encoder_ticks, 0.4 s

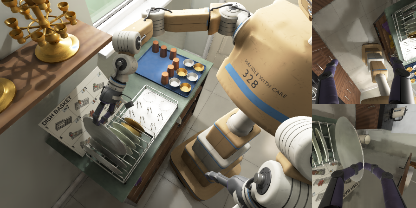R joints 82 41 -69 83 -58 -22 96, 627 -258 1256, 69 23 -68, 63 28 73, 0, tips 0 -9 144, 0 5 143. L joints 131 6 -120 71 -82 46 -123, 441 173 1338, 0 0 -100, 0 -100 0, 126, tips 0 75 146, 0 -74 147. Torso joints 731. Base. Camera 614 93 1848, -30 -44 -85, -84 55 1
2981,2517,1260,2990,1391,1795,3144,0,0,-9,144,0,5,143,3534,2120,678,2857,1113,2566,646,126,0,75,146,0,-74,147,731,0,0,2048

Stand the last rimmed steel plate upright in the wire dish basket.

2906,2523,1244,2989,1487,1774,3090,0,0,15,129,0,-26,122,3534,2120,677,2856,1114,2567,645,126,0,75,146,0,-74,147,731,0,0,2048
